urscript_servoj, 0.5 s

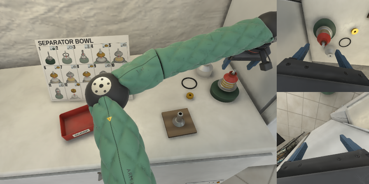R joints 95 51 -66 109 -77 115 -118, 691 -263 239, 0 0 -100, 0 100 0, 110. L joints 107 35 -92 95 90 -90 68, 853 115 170, 26 4 -97, -14 99 0, 86. Torso joints 505. Camera 285 348 662, 59 21 -78, 24 -97 -8
servoj([1.6613, 0.8825, -1.1451, 1.8984, -1.3481, 2.0133, -2.0642]) # right
rq_move(0) # right
servoj([1.8618, 0.6142, -1.6046, 1.6648, 1.5691, -1.5778, 1.1825]) # left
rq_move(56) # left
set_torso([0.505])

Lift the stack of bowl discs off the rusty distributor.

servoj([1.7802, 0.6302, -1.6416, 1.7106, 1.4924, -1.5035, 1.2188]) # left
